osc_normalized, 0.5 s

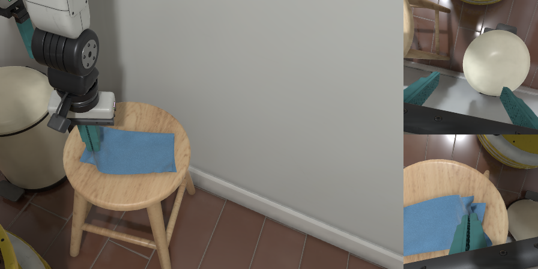R 479 -198 498, 0 0 -100, -44 90 0, 2. L 591 75 578, 0 0 -100, 0 100 0, 110. Camera 175 -505 1114, 57 14 -81, 38 -92 11

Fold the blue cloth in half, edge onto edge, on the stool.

[-0.039, 0.079, -0.165, 0.000, 0.000, 0.000, 0.45, 0.000, 0.000, 0.000, 0.000, 0.000, 0.000, -1.00]
